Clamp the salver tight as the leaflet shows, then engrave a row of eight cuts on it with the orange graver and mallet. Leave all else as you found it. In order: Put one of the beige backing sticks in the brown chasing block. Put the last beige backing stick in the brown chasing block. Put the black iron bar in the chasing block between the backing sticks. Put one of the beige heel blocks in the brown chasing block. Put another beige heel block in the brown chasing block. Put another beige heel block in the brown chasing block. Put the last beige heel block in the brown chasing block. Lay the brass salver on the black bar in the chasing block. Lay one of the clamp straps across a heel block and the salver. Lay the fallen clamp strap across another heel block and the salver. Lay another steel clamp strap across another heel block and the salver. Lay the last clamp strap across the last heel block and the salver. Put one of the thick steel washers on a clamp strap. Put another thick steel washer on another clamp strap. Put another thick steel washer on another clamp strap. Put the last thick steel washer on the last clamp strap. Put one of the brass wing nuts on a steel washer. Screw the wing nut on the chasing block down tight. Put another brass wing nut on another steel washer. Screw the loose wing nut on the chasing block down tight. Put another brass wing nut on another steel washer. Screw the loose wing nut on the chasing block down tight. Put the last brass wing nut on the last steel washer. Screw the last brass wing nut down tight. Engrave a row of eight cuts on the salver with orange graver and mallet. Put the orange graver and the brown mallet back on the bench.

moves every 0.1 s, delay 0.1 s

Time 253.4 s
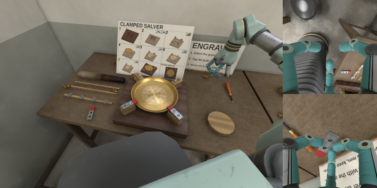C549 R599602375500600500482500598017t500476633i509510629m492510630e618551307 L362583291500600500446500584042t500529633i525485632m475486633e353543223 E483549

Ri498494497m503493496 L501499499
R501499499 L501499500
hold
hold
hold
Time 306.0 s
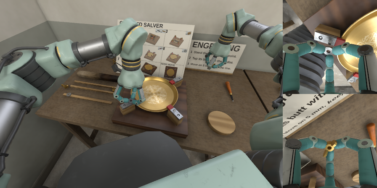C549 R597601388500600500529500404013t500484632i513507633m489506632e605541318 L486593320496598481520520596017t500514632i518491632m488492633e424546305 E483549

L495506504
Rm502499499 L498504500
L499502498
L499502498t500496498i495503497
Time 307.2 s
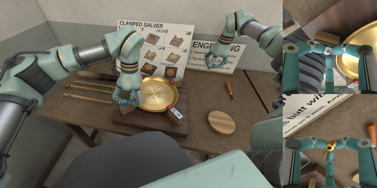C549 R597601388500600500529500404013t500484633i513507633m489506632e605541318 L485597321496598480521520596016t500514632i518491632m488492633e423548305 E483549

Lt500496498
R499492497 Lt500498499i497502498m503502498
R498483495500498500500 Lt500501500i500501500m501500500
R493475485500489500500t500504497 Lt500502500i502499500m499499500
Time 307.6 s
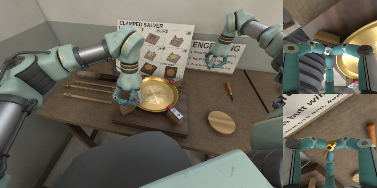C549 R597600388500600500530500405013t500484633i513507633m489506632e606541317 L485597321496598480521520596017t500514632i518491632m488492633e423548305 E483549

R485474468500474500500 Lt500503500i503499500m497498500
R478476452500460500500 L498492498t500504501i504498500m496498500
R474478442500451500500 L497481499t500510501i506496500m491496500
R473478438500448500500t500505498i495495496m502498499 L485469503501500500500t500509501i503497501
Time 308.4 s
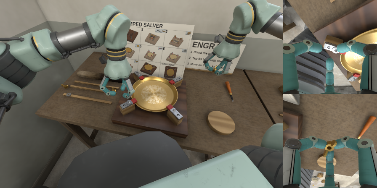C549 R582585356500600501596500471013t500484632i513507632m489506632e622538298 L470585326497599484520517597035t500525633i522487632m478487633e411538301 E483549

R478484452499459500500 L420492523505500499500
R485489466499471500500 L419496523504500499500
R492493481 L419498524505500500500
L419499524505500500500
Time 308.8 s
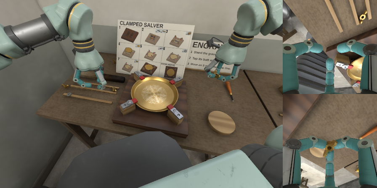C549 R577581343500600501600500510013t500484632i513507632m489506632e625538294 L444583335498599489521511597034t500525633i522487632m478487633e395535292 E483549

Rt500504498i496495497m501499500 L418499524505500500500
R499498498 L419504523505500499500
Rt500504497 L422513522505500499500
Rm502499499 L428527520506500499500
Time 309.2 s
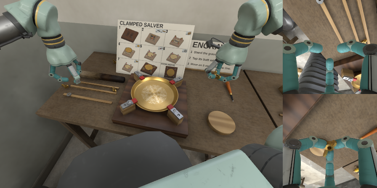C549 R576581343500600500599500511013t500484632i513507632m489506633e625538294 L418584343500600494521506598034t500525633i522487632m478487633e385535284 E483549

L438542517506500500500
L452548512e487535493
L470545507503500500500e492533496
L484532503e497524500
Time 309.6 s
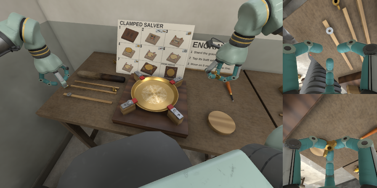C549 R576581343500600500599500511013t500484632i513507632m489506633e625538294 L400599348500600499521501598034t500525633i522487632m478487633e380544281 E483549

L493517501e499514499
L498506499
hold
hold
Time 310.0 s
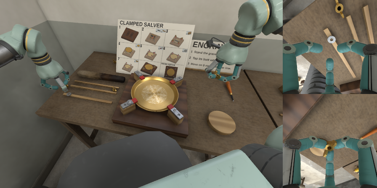C549 R576581343500600500599500511013t500484632i513507632m489506633e625538294 L399603349500600500521500598034t500525633i522487632m478487633e379547281 E483549

hold
Re499495502 L500510500
L500522501501501500500
L501532501
L500535501
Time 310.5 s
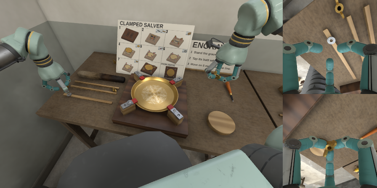C549 R576582343500600500599500511013t500484632i513507632m489506633e625539294 L399609349500600500521500598034t500525633i522487632m478487633e379551281 E483549

L500530500
L500522500
L500512499
hold
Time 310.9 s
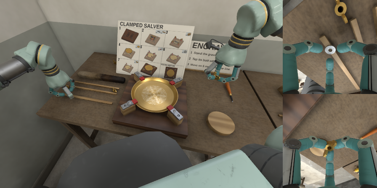C549 R576582343500600500599500511013t500484632i513507632m489506633e625539294 L399619350500600500521500598034t500525633i522487632m478487633e380557281 E483549

hold
hold
Lt500495500i496502500m505503499
hold
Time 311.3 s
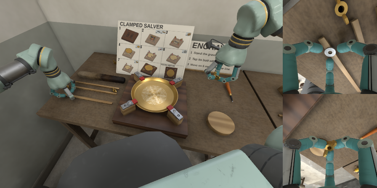C549 R576582343500600500599500511013t500484632i513507632m489506633e625539294 L399619350500600500521500598033t500524633i521488632m478487633e380557281 E483549

Rm502498498 Lm500501499
Lt500497500i496502500
Lt500497500i497502501
Lt500497500i497502501m499500500
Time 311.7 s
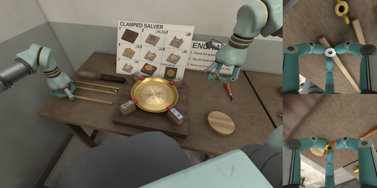C549 R576582343500600500599500511013t500484632i513507632m489506632e625539294 L399619350500600500521500598025t500519633i516490632m479487632e380557281 E483549

Lt500497500i497502501
Lt500496500i496502500
Li496503500
Lt500496500i496503500
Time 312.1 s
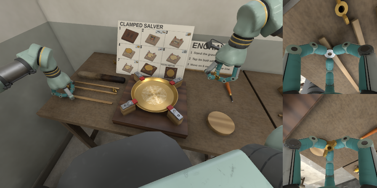C549 R576582343500600500599500511013t500484632i513507632m489506632e625539294 L399619350500600500521500598020t500515633i512493632m479487632e380557281 E483549

Lt500496500i496502500
Lt500496500i496502500
Lt500500499i498501499m503502499
Lt500498497i496503497m506504497
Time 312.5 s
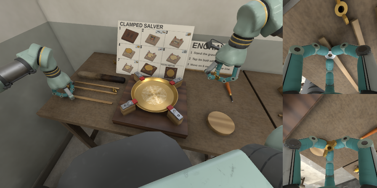C549 R576582343500600500599500511013t500484632i513507632m489506632e625539294 L399619350500600500521500598017t500512633i510494633m478487633e380557281 E483549

Li496503496m507504496
Lt500498498i497501497m505504497
L499497499t500499499m504503498
L499492499i496501497m504503498
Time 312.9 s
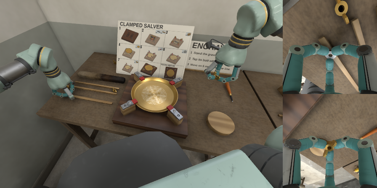C549 R576582343500600500599500511013t500484632i513507632m489506632e625539294 L399619350500600500521500598016t500513632i510495632m480488632e380557281 E483549

L499483499t500498499m505504498
L500472499i495502497
L504462495m506503497
L511454489i496501498m505502498
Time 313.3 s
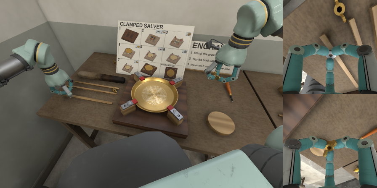C549 R576582343500600500599500511013t500484632i513507632m489506632e625539294 L399612349500600500521500598016t500513632i510495632m480489632e379552281 E483549

L521454481m505502497
L532458473
L539464467
L543467464
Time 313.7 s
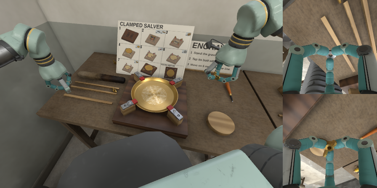C549 R576582343500600500599500511013t500484632i513507632m489506632e625539294 L408598342500600501522499598016t500513632i510495632m480488632e377544278 E483549

L544469462i495502497m506503497
L544469462t500497498i494502496m506504496
L541472465m507504496e505491504
L535475470499500500500
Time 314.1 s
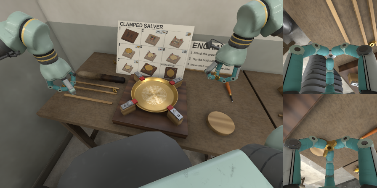C549 R576582343500600500599500511013t500484632i513507632m489506632e625539294 L423588331500600501521499598015t500513631i510495632m480488632e377540278 E483549

L525482478
L513489487
hold
hold
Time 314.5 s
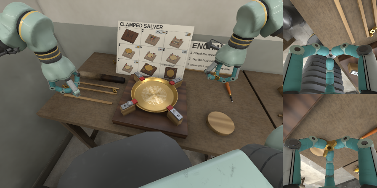C549 R576583343500600500599500511013t500484632i513507632m489506632e625539294 L429584325499600500521500598015t500513631i510495632m480488632e378538279 E483549

hold
hold
L500499499 B500500499
B500501492
B501503480
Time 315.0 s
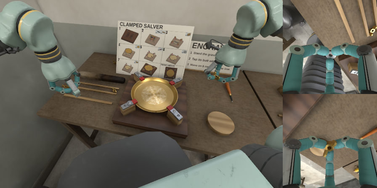C549 R576583343500600500599500511013t500484632i513507632m489506632e625539294 L429584325500600500521500598015t500513631i510495632m480488632e378538279 E483549

B502505465
B503507452
B504509441
B505510434
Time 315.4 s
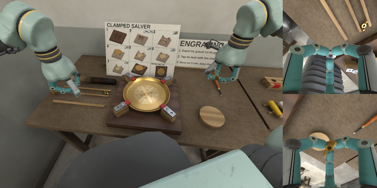C549 R576583343500600500599500511013t500484632i513507632m489506632e625539294 L429584325500600500521500598015t500513631i510495632m480488632e378538279 E483549

B505510429
B505510426
B505510427
B504510433
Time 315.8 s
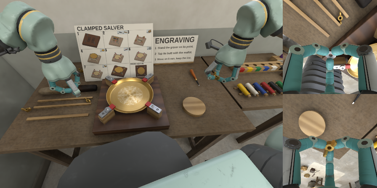C549 R576583343500600500599500511013t500484632i513507632m489506632e625539294 L430584325500600500521500598015t500513631i510495632m480488632e378538279 E483549

B503509441
B503507451
Lt500498499m508504495 B503505464
B501503478
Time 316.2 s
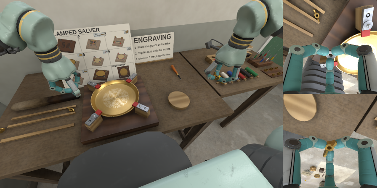C549 R576582343500600500599500511013t500484632i513507632m489506632e625539294 L430584325500600500521500598015t500513631i510495632m480488632e378538279 E483549

hold
hold
hold
hold
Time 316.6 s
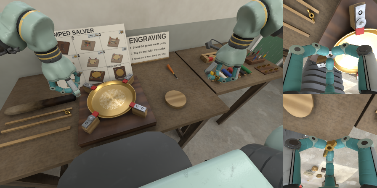C549 R576583343500600500599500511013t500484632i513507632m489506632e625539294 L430584325500600500521500598015t500513632i510495632m480488632e378538279 E483549

L513501497
L529502494499500500500
L550505491498500500500
L565506489497500500500
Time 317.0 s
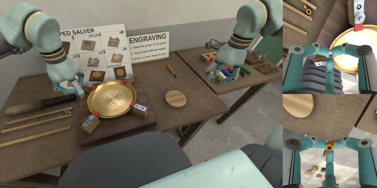C549 R576583343500600500599500511013t500484632i513507632m489506632e626539294 L437585324500600499521501598015t500513632i510495632m480488632e383539283 E483549

L575508487496500499500
L579508486496500499500
L579508485496500499500
L579508485497499499500i493501495e564516534
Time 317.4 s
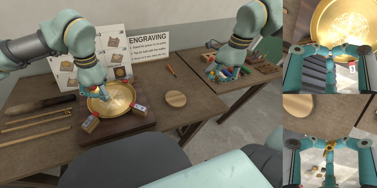C549 R576583343500600500599500511013t500484632i513507632m489506632e625539294 L463588320500600495521505598015t500513632i510495632m480488632e399542295 E483549

L578508486497499499500
L575508487497499499500
L560510489
L542511491498500499500
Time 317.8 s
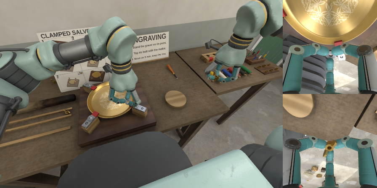C549 R576583343500600500599500511013t500484632i513507632m489506632e625539294 L487591316500600491521509597015t500513632i510495631m480488632e420546304 E483549

L522509494
L509504497
hold
hold
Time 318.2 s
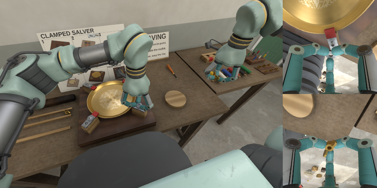C549 R576583343500600500599500511013t500484632i513507632m489506632e625539294 L493594315501599490521510597015t500513632i510495631m480488632e425548306 E483549

hold
L497500503499500501500
L493501508497500502500
L491503510496500502500
L491504509496500502500
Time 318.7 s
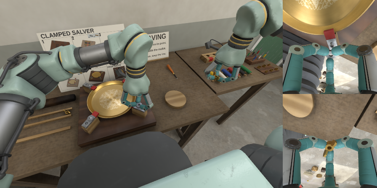C549 R576583343500600500599500511013t500484632i513507632m489506632e625539294 L492594317500599488520512597015t500513632i510495631m480488632e425548306 E483549

L494504505t500499500
L497503502
L499502500
L499502498
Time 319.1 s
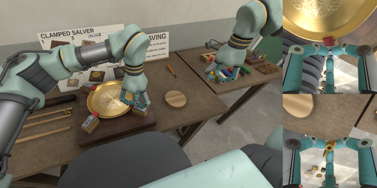C549 R576583343500600500599500511013t500484632i513507632m489506632e625539294 L490596319498599485520515597015t500513632i510495631m480489632e425548305 E483549

L500503498
L500504498
L499505499i495501497m507503496
L499504499t500499500i496500498m506503496
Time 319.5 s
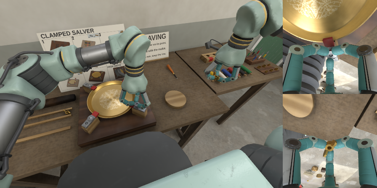C549 R576583343500600500599500511013t500484632i513507632m489506632e625539294 L490597319498599485520515597016t500513632i510495631m480489632e425549306 E483549

L499503499
hold
hold
hold
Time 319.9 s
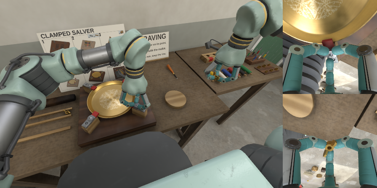C549 R576583343500600500599500511013t500484632i513507632m489506632e625539294 L490598319498599485520515597016t500513633i510495632m480488632e425550306 E483549

Li497500498m504502497
Lt500499500i499500499m502501499
Lt500501500i501500500m499500500
L499499499t500503500i502499500m498499500
Lt500504500i503498500m497498500
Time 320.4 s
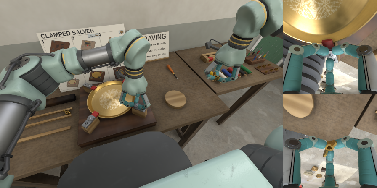C549 R576583343500600500599500511013t500484632i513507632m489506632e625539294 L490598319498599485520515597017t500514633i510495631m480488632e425550306 E483549

Lt500510500i510494501m493496502
Lt500509500i510494501m495497501
Lm498499501
Lm502502500
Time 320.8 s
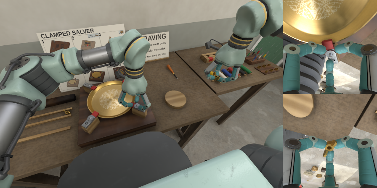C549 R576583343500600500599500511013t500484632i513507632m489506632e625539294 L490598319498599485520515597034t500524633i519489632m474485633e425550305 E483549

Lm504503500
R498499498
R488500495500496500500
R474501491500492500500 L499497499
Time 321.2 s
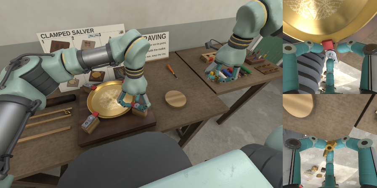C549 R576583342500600500599500511013t500484632i513507632m489506632e625539294 L490598319498599485520515597034t500525633i521488633m477487633e425550305 E483549

R455503486500486500500 L498487499
R441504481500481500500 L493476499
R431506478500478500500 L477467500502501500500e483478495
R428506476499477500500t500505498i495495496m503498497 L458464500503502499500e465475489
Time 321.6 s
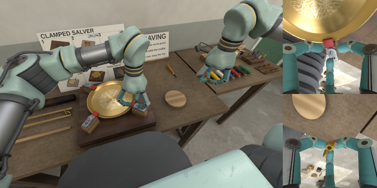C549 R561584338500600500596500527013t500484632i513507632m489506632e618535303 L489594319498599485520515597034t500525633i521488633m478488633e423545305 E483549

R426507476499476500500i494494496 L440470501503503499500e450479483
R425507476499476500500t500506497i494494495m504497496 L429478501503504499500e441484477
R425507476499476500500m504497497 L423488501503504500500
R426507476499476500500 L421494501504504500500
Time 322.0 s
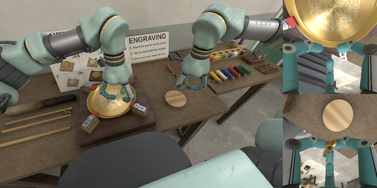C549 R538587331501600500586499552013t500484632i513507632m489506631e602529318 L470585320499599489524511597034t500525633i521488633m478488633e404540298 E483549

R426507476499476500500t500505497m504498498 L421498501504504500500
R426507476500477500500 L421498502504504500500
R428507477500477500500 L421499502503504500500
R433507478500479501500 L421501502503504500500
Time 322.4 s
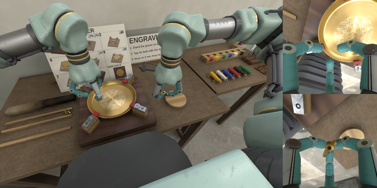C549 R514590324503600499569499573013t500484632i513507632m489506631e578527331 L444585321499600493528507596034t500525633i521488633m478488633e385537285 E483549

R448508483499483501500 L423511502504503499500
R464509487499488501500t500504497i496496497m501499499 L428522501504503499500
R481507493 L438537501504503500500e467526464
R492504496e489501502 L450545501503504500500e476532471
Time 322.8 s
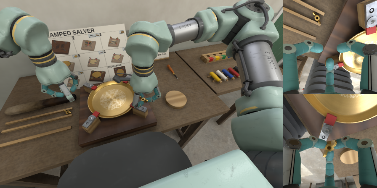C549 R497593318503600499554499584013t500484632i513507632m489506632e563528336 L420589322500600497532502595034t500525633i521488633m478488633e372541271 E483549

Ri496495497 L466544500
L481536500502502500500
L492523499
hold
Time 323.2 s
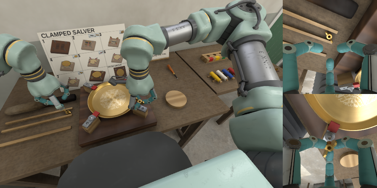C549 R496593318502600499553500585013t500484632i513507632m488506632e562527336 L408603323500600500535500594034t500525633i521488633m478488633e367549265 E483549

hold
hold
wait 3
R502499500 L502498500
hold
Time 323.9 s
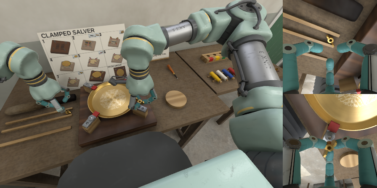C549 R496593318502600499553500585013t500484632i513507632m488506632e562527336 L408605322500600501535499594034t500525633i521488633m478488633e367550265 E483549

hold
hold
R501499499 L501499500
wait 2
R496501499500498501500
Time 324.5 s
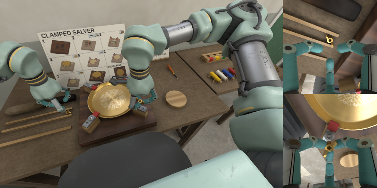C549 R496594318502600499553500585013t500484632i513507632m488506632e563527336 L408605323500600501535499594034t500525633i521488633m478488633e367550265 E483549

R493504498500497502500
R492505498
R495506498
R498506499
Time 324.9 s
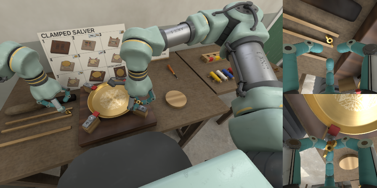C549 R494595318501600499551501586013t500484632i513507632m488506632e561529336 L408605323500600501535499594034t500525633i521488633m478488633e367550265 E483549

R501506499500502500500
R502504499500510501500
R502502499500520501500
R502500498500533500500
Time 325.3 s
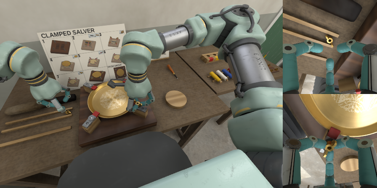C549 R494597318500600499558501581013t500484632i513506632m489506631e561530337 L408605323500600501535499594034t500525633i521488633m478488633e367550265 E483549

R502500498500543500500t500505498i494495496m503499499
R503500497500550500500t500506497i493495495m504498498
R503500497500554500500
R503500497500555500500
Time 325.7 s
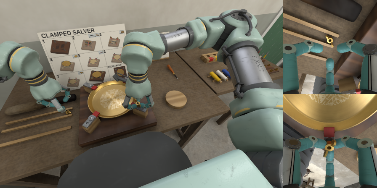C549 R494597318499600499591501541013t500483632i514506632m490506631e562534337 L408605323500600501535499594034t500525633i521488633m478488633e367550265 E483549

R503500497500554500500
R503500497500548500500
R503500497500541500500
R503500498500527500500
